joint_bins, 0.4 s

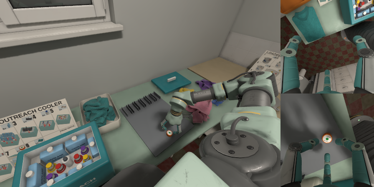R joints 56 84 -94 115 -130 68 84, 300 -459 80, 0 1 -100, -40 92 1, 51, tips 0 -33 146, 29 17 146, -29 17 146. L joints -14 133 16 85 -85 111 -119, 412 464 542, 0 0 -100, 0 -100 0, 142, tips 0 82 147, 71 -41 147, -71 -41 147. Torso joints 488. Base. Head -38 41. Camera 90 -53 731, 59 -46 -66, -62 -79 0

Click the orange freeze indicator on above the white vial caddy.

124 125 127 123 129 122 129 91 128 128 128 128 128 128 128 128 128 128 128 128 128 128 128 128 255 128 128 128 128 128 128 128 128 128 128 128 128 128 128 128
